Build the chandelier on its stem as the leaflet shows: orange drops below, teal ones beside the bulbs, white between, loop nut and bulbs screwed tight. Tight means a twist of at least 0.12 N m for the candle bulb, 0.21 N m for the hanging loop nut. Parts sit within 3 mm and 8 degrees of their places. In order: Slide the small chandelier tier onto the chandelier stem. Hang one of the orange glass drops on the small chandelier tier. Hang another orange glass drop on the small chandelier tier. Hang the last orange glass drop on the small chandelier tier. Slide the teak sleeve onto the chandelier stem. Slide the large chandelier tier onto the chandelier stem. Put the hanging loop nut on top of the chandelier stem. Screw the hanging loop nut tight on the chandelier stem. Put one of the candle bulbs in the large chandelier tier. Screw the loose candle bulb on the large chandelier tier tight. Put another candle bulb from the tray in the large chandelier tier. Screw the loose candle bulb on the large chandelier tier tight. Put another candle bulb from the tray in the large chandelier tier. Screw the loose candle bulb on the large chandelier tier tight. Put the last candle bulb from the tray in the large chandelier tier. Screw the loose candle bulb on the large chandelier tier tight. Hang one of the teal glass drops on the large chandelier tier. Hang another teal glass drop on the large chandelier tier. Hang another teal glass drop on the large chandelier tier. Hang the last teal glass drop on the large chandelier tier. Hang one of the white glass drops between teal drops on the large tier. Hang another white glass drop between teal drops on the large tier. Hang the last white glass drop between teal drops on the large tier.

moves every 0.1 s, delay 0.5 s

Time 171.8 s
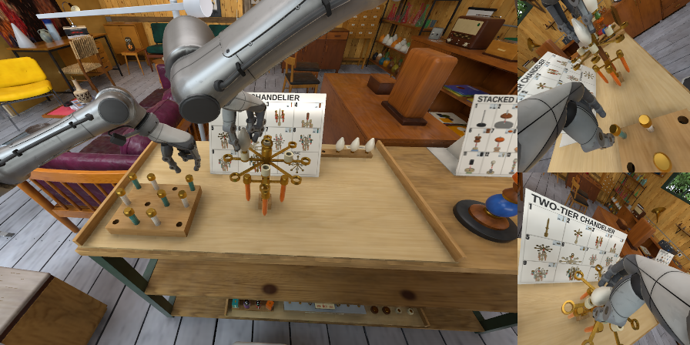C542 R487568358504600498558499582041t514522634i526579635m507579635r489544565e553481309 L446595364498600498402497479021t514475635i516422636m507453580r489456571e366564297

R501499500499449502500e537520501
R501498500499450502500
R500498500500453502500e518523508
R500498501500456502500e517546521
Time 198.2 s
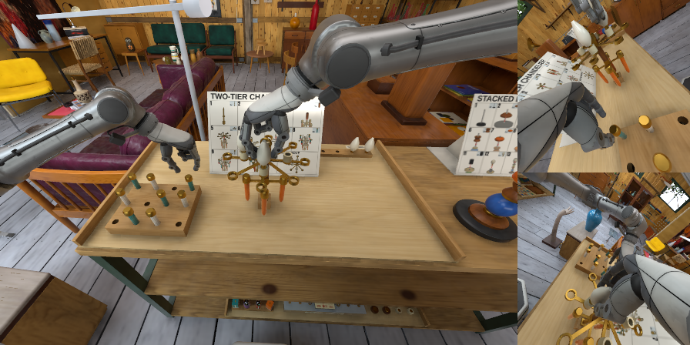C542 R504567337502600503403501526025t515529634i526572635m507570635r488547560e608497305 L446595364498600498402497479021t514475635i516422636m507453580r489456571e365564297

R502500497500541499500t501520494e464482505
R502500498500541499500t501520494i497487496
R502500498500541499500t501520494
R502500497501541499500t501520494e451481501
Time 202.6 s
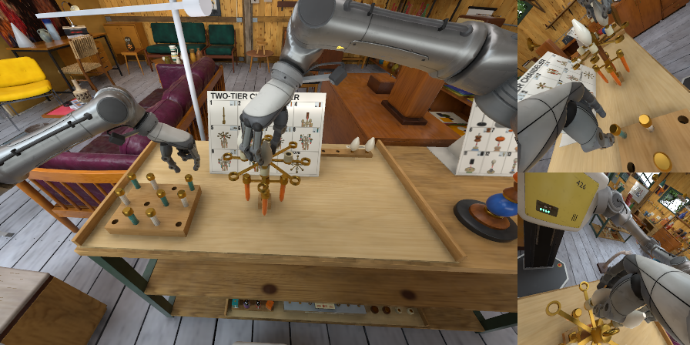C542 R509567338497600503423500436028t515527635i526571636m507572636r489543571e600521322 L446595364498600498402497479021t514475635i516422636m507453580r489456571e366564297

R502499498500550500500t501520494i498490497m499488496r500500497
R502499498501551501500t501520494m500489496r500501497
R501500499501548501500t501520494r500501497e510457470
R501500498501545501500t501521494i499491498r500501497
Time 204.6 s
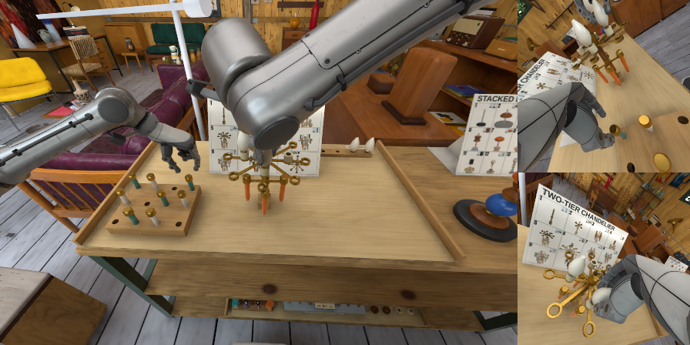C542 R499567344502600498565500576026t515529634i526571635m507572635r489547560e566477305 L446595364497600498402497479021t514475635i516422636m507453580r489456571e366564297

R501499498500490500500t499497500i500505500m500504500
R501499499500469500500t499496500
R502499499500453500500m500503500e544507502
R503500498500447501500t500499500r500498505
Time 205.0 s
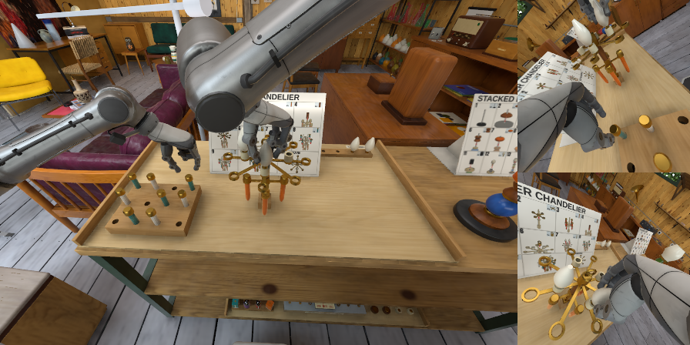C542 R500567345502600497582500557029t515527634i526573635m507573635r489547560e561476305 L446595364497600498402497479021t514475635i516422636m507453580r489456571e366564297

R502500498500445501500m500501500
R501500499500445501500r500499506e561526501
R500499499500445501500r500499506
R500499498500446501500r500499505
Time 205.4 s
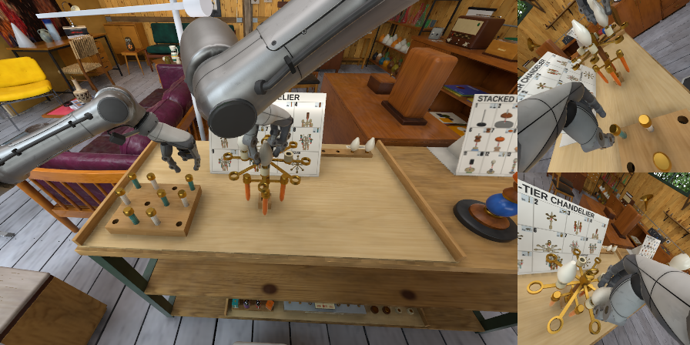C542 R500567344503600497569500573035t514525634i526577635m507576635r489547560e566477305 L446595364498600498402497479021t514475635i516422636m507453580r489456571e366564297

R502499498500447502500e543524492
R502499499500451502500r500499502
R502498500500454502500
R501498500499456501500e512520506
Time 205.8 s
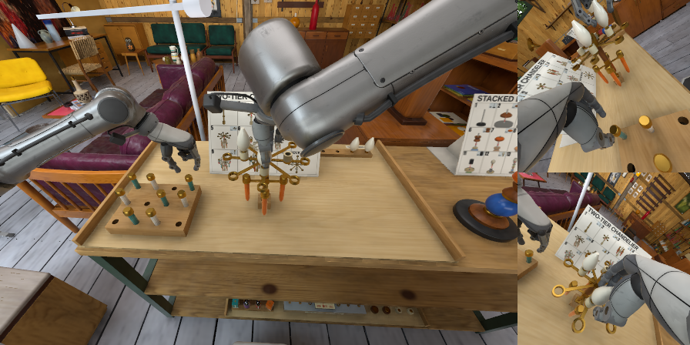C542 R499568339505600500486500599038t514524634i526578635m507578635r489545566e595487306 L446595364498600498402497479021t514475635i516422636m507453580r489456571e365564297

R500499501499458501500e511542521
R500499500499456501500e506559532
R501499499499451501500
R501499498499447501500t500502500i500497500m500497500
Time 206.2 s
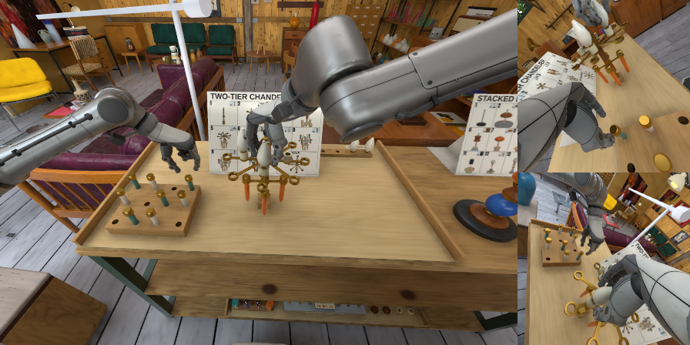C542 R502568336504600503427501569038t514524634i526578635m507578635r489544571e606493303 L446595364497600498402497479021t514475635i516422636m507453580r489456571e365564297

R500499498499445500500t501505500i500494500m500494500
R499499498498455500500t501508500i500491500m500491500
R499499498498476500500t502510501i500490500m500499500
Rt500499500i499500500m500499500
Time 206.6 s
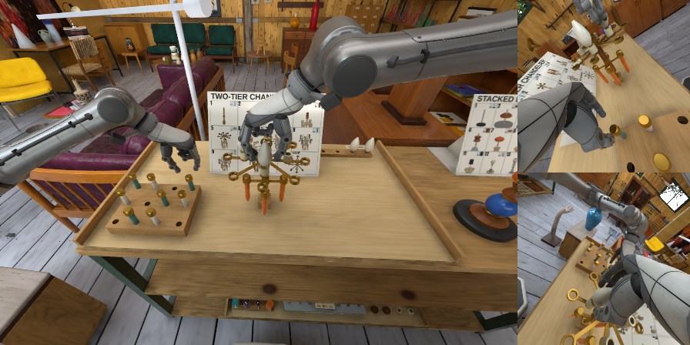C542 R506568336501600505401501511038t514524634i526578635m507578635r489543571e611508310 L446595364497600498402497479021t514475635i516422636m507453580r489456571e365564297

Rt500506498i499498499m500496498r500500499
Rt501514495i498494497m500491496r500500497
Rt501518495i499492498m500491497
Rt501518495i499491498m500491497r500500497
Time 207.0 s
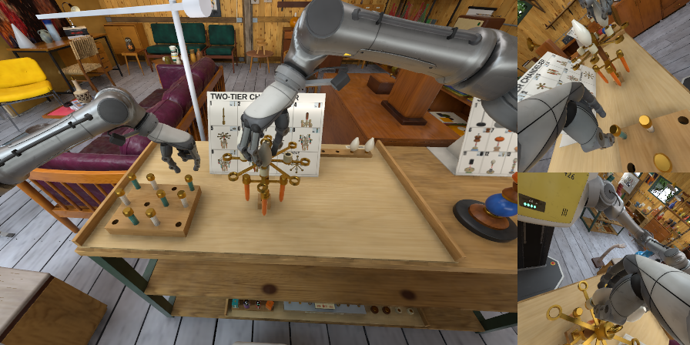C542 R509568338497600504419500441029t515528634i526572635m507573636r489543571e601524322 L446595364497600498402497479021t514475635i516422636m507453580r489456571e365564297

Rt501518495r500500497
Rt501519495m500490497r500500497
Rt501519495r500500497
Rt501520495r500501497
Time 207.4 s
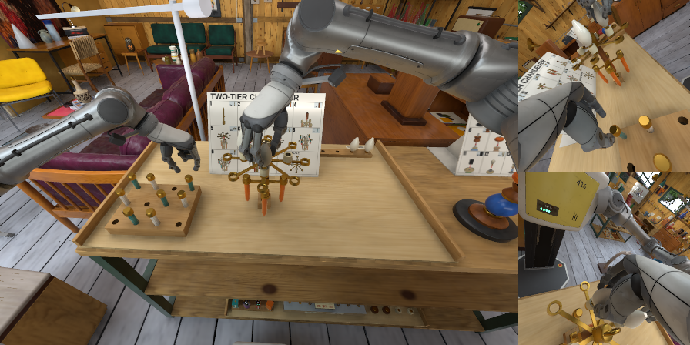C542 R509568338497600503423499436026t515528634i526571635m507572635r489543569e599524323 L446595364497600498402497479021t514475635i516422636m507453580r489456571e365564297

Rt501520494i498491497r500501497
R501500499500502500500t501521494r500501497
R501500499500519500500t501520494r500501498e512490491
R501500499501539499500t501520494r500501498
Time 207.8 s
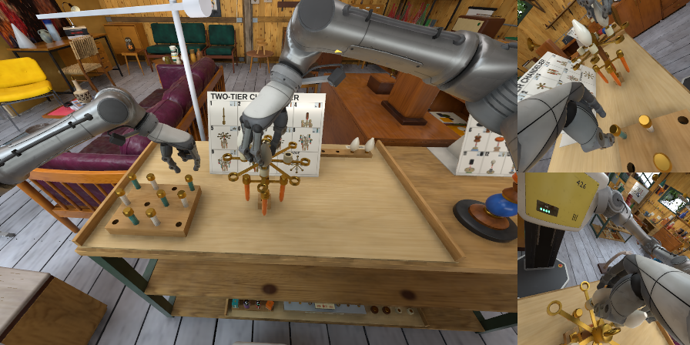C542 R509568338497600503423499436026t515529634i526570635m507571635r489543566e599524323 L446595364497600498402497479021t514475635i516422636m507453580r489456571e365564297

R502500498501550500500t501520494r500501499
R501500498501552501500t501521494r500502499e525467471
R501500499501550501500t501521494e514460472
R500500499500547501500t501520494e504461476
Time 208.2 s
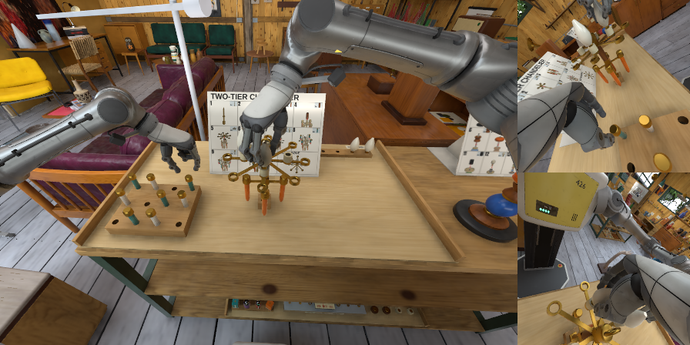C542 R509568338498600502420499439026t515529634i526570635m507572635r489544562e601522321 L446595364498600498402497479021t514475635i516422636m507453580r489456571e365565297

R500501498500546501500t501520494
R501501498501546501500t501521494
R501500498501548501500t501521494
R500500499501550500500t501520494
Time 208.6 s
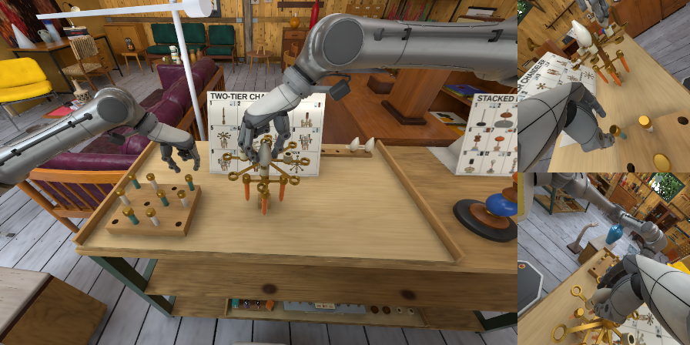C542 R505567336501600504400501507026t515529634i526570635m507572635r489546560e610508310 L446595364497600498402497479021t514475635i516422636m507453580r489456571e365564297

R500500499501551500500t501520494e462481511
R500500499501552500500t501520494
R500500499501552499500t501521494
R501500499501552499500t501521494e441476505
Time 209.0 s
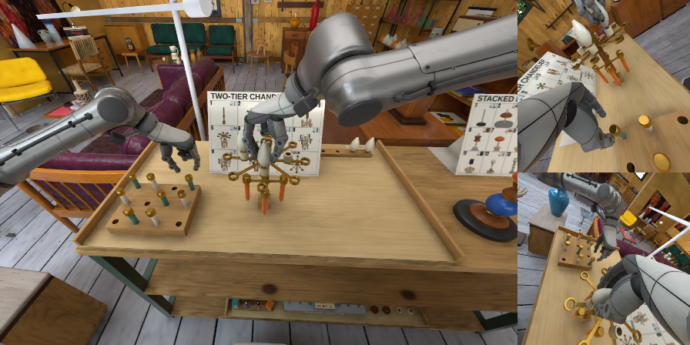C542 R502567337503600502427501568025t515529634i526570635m507572635r489547560e608498306 L446595365497600498402497479021t514475635i516422636m507453580r489456571e365564297

R501501499500552499500t501520494
R501501499500552499500t501520494e440479497
R501500499500547498500t500512497i499495499m500494498
R501500499500535498500t500501500i500499500m500499500
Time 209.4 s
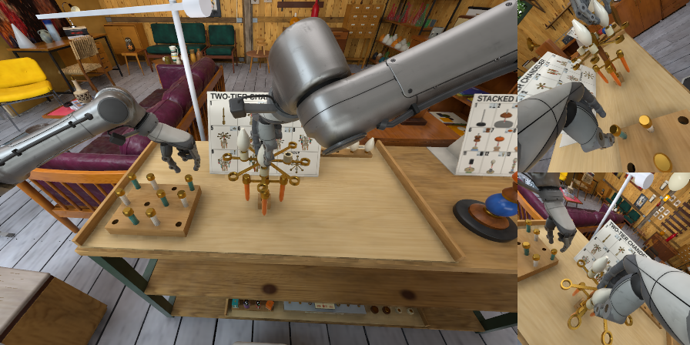C542 R499568339503600500485500599025t515529634i526570635m507572635r489547560e596492309 L446595364497600498402497479021t514475635i516422636m507453580r489456571e365564297

R501500499500521499500t500499500i500501500m500501500
hold
R502500498500502500500t500500499i500501500m500501500
R501500498t500499500i500501500m500501500
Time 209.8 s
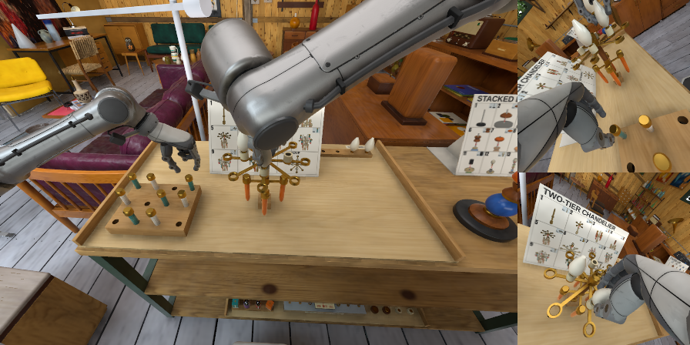C542 R499568343502600498557501582025t515529634i526570635m507571635r489547560e572482309 L446595364497600498402497479021t514475635i516422636m507453580r489456571e366564297

R501500499500491500500t499496500i500505500m500505500
R501500499500470500500t499496500i499507500m500505500r500498505e524503501
R502499499500453500500t500498500r500497507
R503499498500447500500i500502500m500501500r500497507
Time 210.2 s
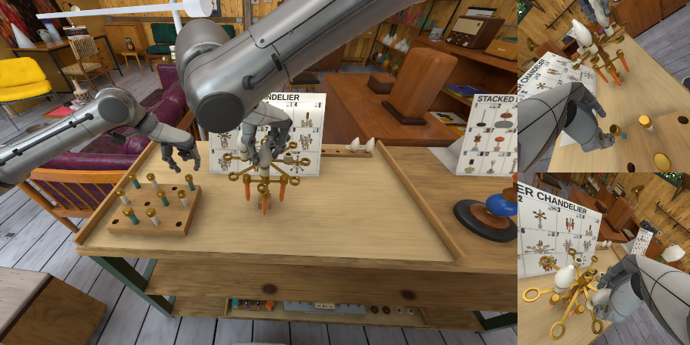C542 R500568345502600497582500557029t515527634i526572635m507573635r489547560e563480309 L446595364497600498402497479021t514475635i516422636m507453580r489456571e366564297

R503500498500447501500r500499506e558521500
R501500499500447501500
R501499499500447501500
R501499499500447502500r500500501e554528493
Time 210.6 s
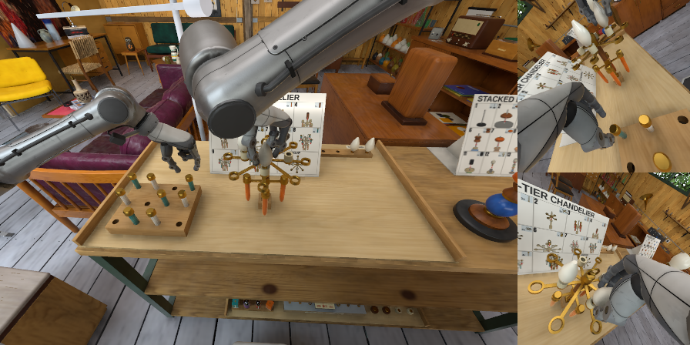C542 R499568344503600497569500572037t514524634i526576635m507577635r489546561e567481309 L446595364498600498402497479021t514475635i516422636m507453580r489456571e366564297

R502499499500447502500
R503499499500449502500
R502499499500452502500
R501498500500454501500e512517503
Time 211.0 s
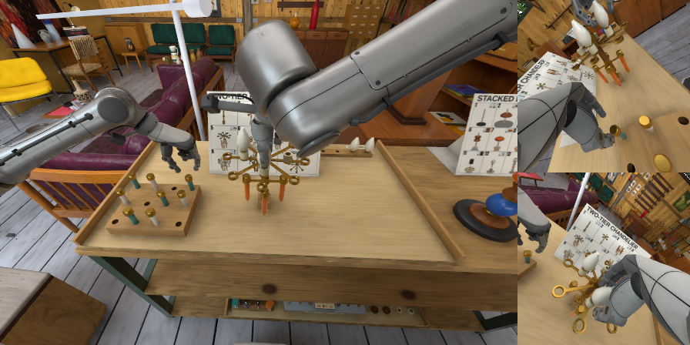C542 R499568339505600500488500599039t514523634i526579635m507578635r489544570e595491308 L446595364498600498402497479021t514475635i516422636m507453580r489456571e365564297

R500498500500455501500e507536517
R500499500499454501500e501547526
R501500499498451500500m500499500
R501499498498448500500t501503500i500496500m500496500
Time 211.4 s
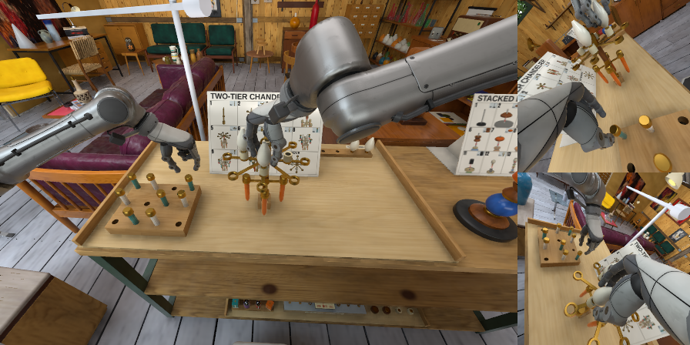C542 R502568337504600503428501570039t514523634i526579635m507578635r489544571e608497306 L446595364497600498402497479021t514475635i516422636m507453580r489456571e365564297

R500498498499448500500t501507500i500493500m500492500
R499498498499462501500t502510500i500490500m500490500e472521522
R500499498499483500500t502510501i500490500m500500499
Rt500504499i499499499m500498498
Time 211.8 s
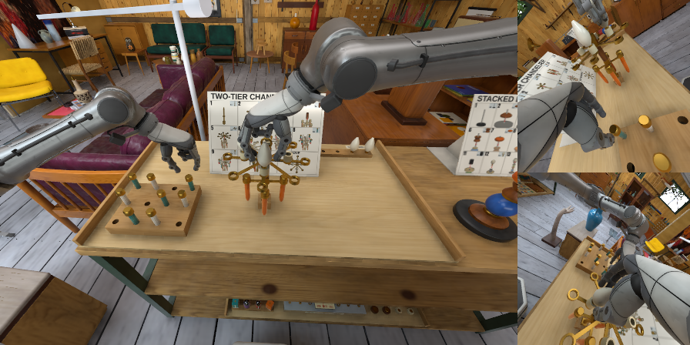C542 R505568337501600505400501510039t514523634i526579635m507578635r489544571e611510311 L446595364497600498402497479021t514475635i516422636m507453580r489456571e365564297

Rt501512496i499497498m500494497r500500497
R501500499499500500500t501518494i498493497m499490497
Rt501513496i499494498m499493498r500500497
R500499499500506500500t501516495i499492498m500491497r500500497
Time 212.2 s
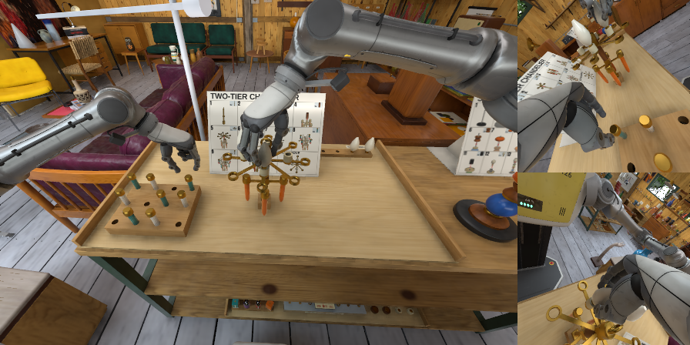C542 R508568338497600504418500442028t515527635i526572636m507572636r489544571e601523321 L446595364497600498402497479021t514475635i516422636m507453580r489456571e366564296

R501500498500525500500t501519494i499491498m500490497r500500497
R502500498500541500500t501519494r500500497e527479478
R502500498501548500500t502523493i498489497m499488496r500501497
R501500499501549500500t502526491i498487496m500486495r500501497
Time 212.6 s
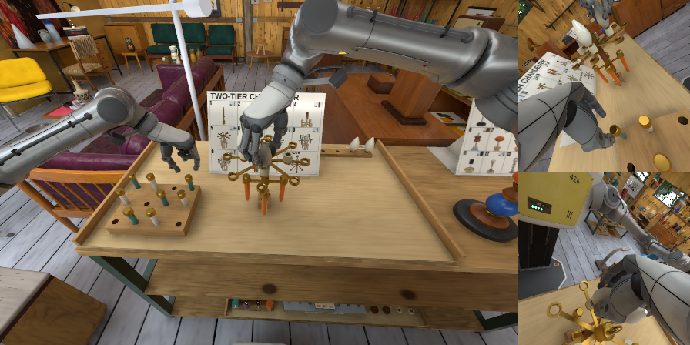C542 R509568338498600503419500441026t515529634i526572635m507572635r489544568e600523322 L446595364497600498402497479021t514475635i516422636m507453580r489456571e365564297

R501500498501548501500t502529490i498486496m500485495r500501497
R501500498501547501500t502529490r500501498
R501501498501547501500t502529490
R500501498501547501500t502530489r500502499
